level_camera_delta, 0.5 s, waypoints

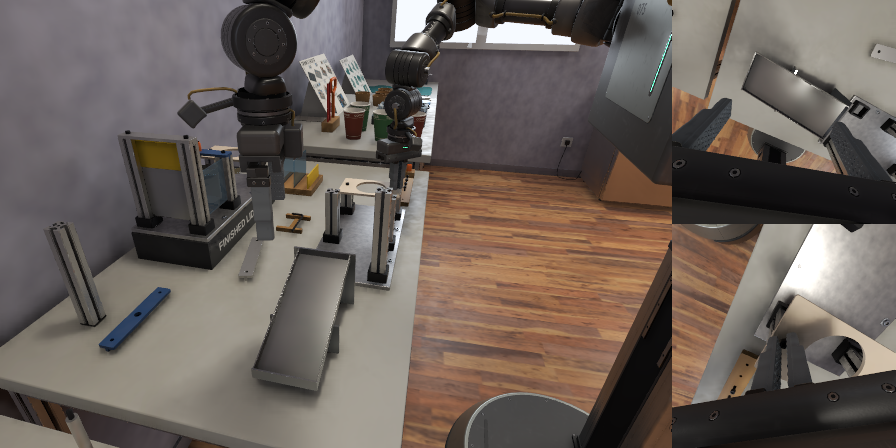R 161 394 961, 0 100 0, -88 0 -48, 8. L -86 234 480, 0 100 0, -1 0 100, 110. Base. Camera 1301, 0 47 88, 100 -1 0

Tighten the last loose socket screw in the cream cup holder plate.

R499500500500636500492 L500500500 B500500500
